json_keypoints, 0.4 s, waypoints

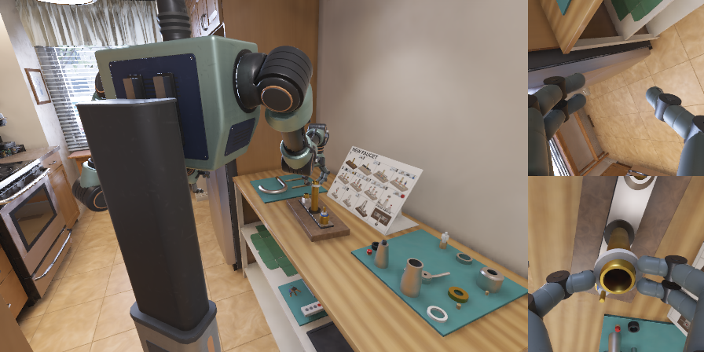R 596 -181 1037, -4 0 -100, 84 -55 -4, 36, tips 0 -27 129, 12 27 132, -12 27 132. L 458 328 1030, 69 13 -72, -71 -8 -70, 60, tips 0 39 145, 12 -38 147, -12 -38 146. Base. Camera -434 -426 1498, 84 40 -37, 42 -91 -5
{"right": {"points": [601.7, -181.3, 1156.4, 572.9, -165.4, 1037.6, 620.0, -196.3, 1035.4], "thumb": [0.0, -26.9, 128.6], "index": [11.5, 26.6, 131.7], "middle": [-11.5, 26.6, 131.6]}, "left": {"points": [375.8, 312.9, 1115.5, 429.6, 324.6, 1001.6, 486.7, 331.2, 1057.5], "thumb": [0.0, 39.1, 145.3], "index": [11.5, -38.0, 146.8], "middle": [-11.5, -38.4, 146.4]}, "base": [0.0, 0.0, 0.000]}

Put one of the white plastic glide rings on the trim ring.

{"right": {"points": [602.0, -181.7, 1146.5, 579.4, -169.8, 1027.5, 614.4, -192.7, 1025.9], "thumb": [0.0, -17.6, 123.8], "index": [11.5, 17.8, 127.9], "middle": [-11.5, 19.2, 129.3]}, "left": {"points": [375.9, 312.6, 1115.6, 429.8, 324.4, 1001.7, 486.8, 331.0, 1057.6], "thumb": [0.0, 39.4, 145.3], "index": [11.5, -38.3, 146.7], "middle": [-11.5, -38.3, 146.4]}, "base": [0.1, 0.0, 0.000]}
